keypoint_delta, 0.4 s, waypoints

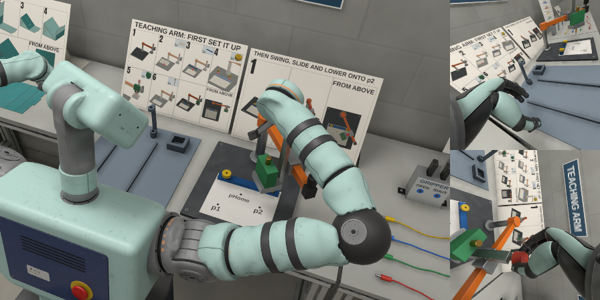R 193 634 723, 46 88 6, -14 0 99, 21, tips 13 20 105, 17 54 105, 4 53 105. L -370 806 943, 23 91 -36, -85 0 -53, 44, tips 13 -11 104, 18 -68 106, 3 -68 105. Base. Camera 1753, 4 70 71, 100 -6 0

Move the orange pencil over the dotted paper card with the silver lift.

R499494500502500491500500507t500495500i500506500m500507500 L500500500496500498503500503t500500500i500500500m500499500 B500500500
